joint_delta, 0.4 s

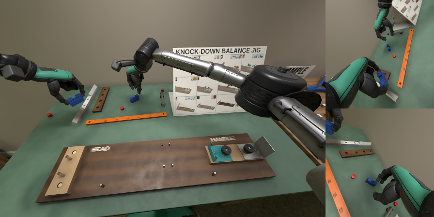R joints 92 14 -82 74 -114 62 -150, 607 74 103, -1 0 -100, 83 55 -1, 32, tips 15 23 125, 23 70 125, 6 71 125, -10 40 66, -21 39 59. L joints 112 77 -101 103 103 -56 -16, 520 301 137, 0 0 -100, -77 64 0, 28, tips 15 -17 124, 16 -75 125, 6 -45 63, -10 -43 56, -22 -42 51. Torso joints 233. Base. Head -5 38. Camera 145 -7 436, 69 -7 -72, -9 -100 1

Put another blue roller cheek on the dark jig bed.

R472424488367497439448497t500501500i500499499m500499500r500500499l500500500 L500500500500501500500485t502487498i501513498m500500501r499501500l501501500
